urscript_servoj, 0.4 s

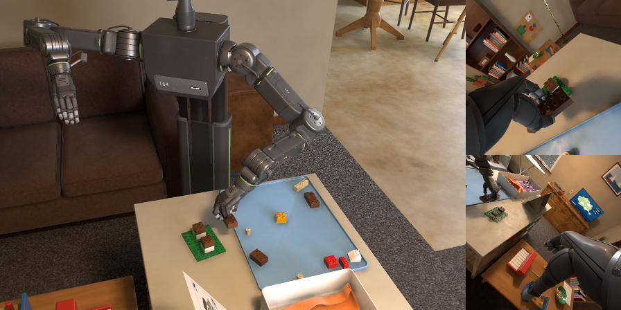R joints 117 75 -99 126 -84 64 -164, 441 -225 358, 0 0 -100, 80 60 0, 81, tips 13 -10 103, 18 89 104, 3 90 105, -11 90 102, -24 88 86. L joints 12 53 -20 106 72 -63 -30, 460 262 86, -2 0 -100, -61 79 1, 26, tips 13 -20 104, 19 -59 105, 5 -58 105, -8 -34 51, -17 -32 46. Torso joints 770. Base. Camera 1500 553 1054, -80 -21 -57, -26 96 1
servoj([2.0334, 1.3109, -1.7228, 2.1931, -1.4700, 1.1119, -2.8684]) # right
rq_move(0) # right
set_thumb([0.013, -0.010, 0.103]) # right
set_index([0.018, 0.089, 0.104]) # right
set_middle([0.003, 0.090, 0.105]) # right
set_ring([-0.011, 0.090, 0.102]) # right
set_little([-0.024, 0.088, 0.086]) # right
servoj([0.2144, 0.9266, -0.3536, 1.8573, 1.2625, -1.1078, -0.5253]) # left
rq_move(174) # left
set_thumb([0.013, -0.020, 0.104]) # left
set_index([0.019, -0.059, 0.105]) # left
set_middle([0.005, -0.058, 0.105]) # left
set_ring([-0.008, -0.034, 0.051]) # left
set_little([-0.017, -0.032, 0.046]) # left
set_torso([0.770])
set_base([0.000, 0.000, 0.0000])

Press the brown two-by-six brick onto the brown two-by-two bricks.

servoj([2.0341, 1.3126, -1.7221, 2.1957, -1.4693, 1.1119, -2.8674]) # right
set_middle([0.003, 0.089, 0.105]) # right
servoj([0.4195, 0.7232, -0.4933, 1.7214, 1.0878, -1.1513, -0.4146]) # left
rq_move(221) # left
set_thumb([0.016, -0.051, 0.092]) # left
set_index([0.018, -0.042, 0.100]) # left
set_middle([0.005, -0.042, 0.098]) # left
set_little([-0.016, -0.032, 0.045]) # left
set_base([0.000, 0.000, -0.0006])
